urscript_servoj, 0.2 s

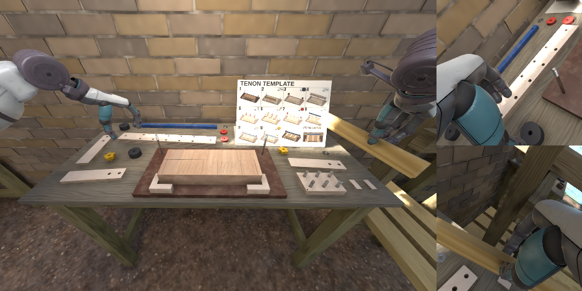R joints -2 122 42 116 76 -91 120, 705 -419 172, 10 2 -99, 35 -94 1, 10, tips 23 43 153, 30 73 155, 6 73 154. L joints 97 80 -47 111 85 -69 9, 694 444 134, 0 0 -100, -94 34 0, 76, tips 22 -10 153, 30 -106 155, 6 -107 154. Torso joints 280. Camera 264 13 423, 79 12 -60, 15 -99 0
servoj([-0.0380, 2.1296, 0.7255, 2.0252, 1.3187, -1.5851, 2.0946]) # right
rq_move(234) # right
set_thumb([0.023, 0.043, 0.153]) # right
set_index([0.030, 0.073, 0.155]) # right
set_middle([0.006, 0.073, 0.154]) # right
servoj([1.6985, 1.4023, -0.8136, 1.9391, 1.4872, -1.2063, 0.1612]) # left
rq_move(92) # left
set_thumb([0.022, -0.010, 0.153]) # left
set_index([0.030, -0.106, 0.155]) # left
set_middle([0.006, -0.107, 0.154]) # left
set_torso([0.280])

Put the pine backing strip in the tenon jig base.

servoj([0.0001, 2.1095, 0.7377, 2.1093, 1.3296, -1.5774, 2.0529]) # right
rq_move(255) # right
set_thumb([0.025, 0.069, 0.143]) # right
set_index([0.029, 0.054, 0.148]) # right
set_middle([0.007, 0.065, 0.151]) # right
servoj([1.6986, 1.4019, -0.8139, 1.9384, 1.4864, -1.2067, 0.1607]) # left
rq_move(91) # left
set_index([0.030, -0.107, 0.155]) # left
set_middle([0.006, -0.106, 0.155]) # left
